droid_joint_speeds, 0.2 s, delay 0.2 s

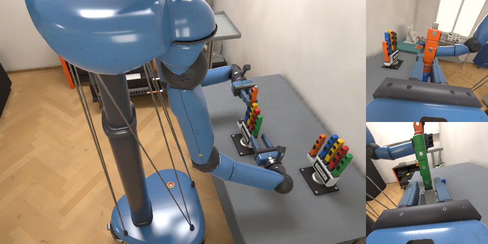R joints 17 6 67 85 -106 72, 434 -99 929, 1 100 0, 100 -1 0, 42. L joints 5 0 93 90 -95 93, 434 22 1031, 0 -100 0, -100 0 0, 22. Torso joints 751. Base. Camera -39 -733 1770, 15 68 -72, 98 -22 1

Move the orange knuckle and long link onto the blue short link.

[0.00, 0.00, 0.00, 0.00, 0.00, 0.00, 0.55, 0.01, 0.00, -0.03, 0.00, -0.01, -0.02, 1.00, -0.001, 0.000, 0.000, 0.00]
